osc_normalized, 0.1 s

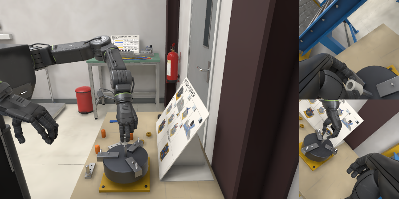R 442 -221 274, 0 0 -100, 91 42 0, 55, tips 12 5 105, 18 73 105, 3 73 105, -10 73 102, -23 75 91. L 576 -7 163, 0 0 -100, -49 87 0, 14, tips 12 -24 104, 20 -51 106, 4 -51 105, -9 -35 47, -18 -35 43. Base. Camera 816 -560 542, -24 90 -38, 97 26 -1

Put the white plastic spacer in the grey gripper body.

[0.000, 0.000, 0.000, 0.000, 0.000, 0.000, -0.35, 0.000, 0.000, 0.000, 0.000, 0.000, 0.000, 0.000, 0.000, 0.000, 0.000, 0.000, 0.000, 0.000, 0.000, 0.000, -0.001, 0.002, -0.027, 0.000, 0.000, 0.000, 0.99, 0.000, 0.000, 0.000, 0.000, 0.000, 0.000, 0.000, 0.000, 0.000, 0.000, 0.000, 0.000, 0.000, 0.000, 0.000, 0.000, 0.000, 0.000]
